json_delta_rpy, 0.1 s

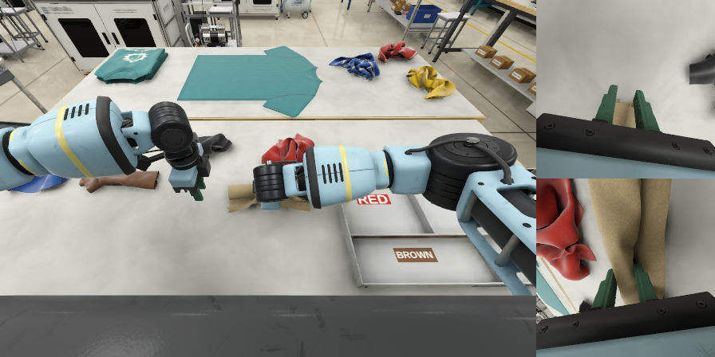R 522 -6 847, 53 0 -85, -85 1 -53, 27. L 473 180 907, 0 0 -100, 100 1 0, 26. Base. Head 0 52. Camera 161 0 1360, 62 0 -79, 0 -100 0

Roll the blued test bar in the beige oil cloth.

{"right": {"position": {"x": -1.2, "y": 0.0, "z": 0.3}, "rotation": {"roll": 0.0, "pitch": -1.4, "yaw": 0.0}, "grip": 0.16}}
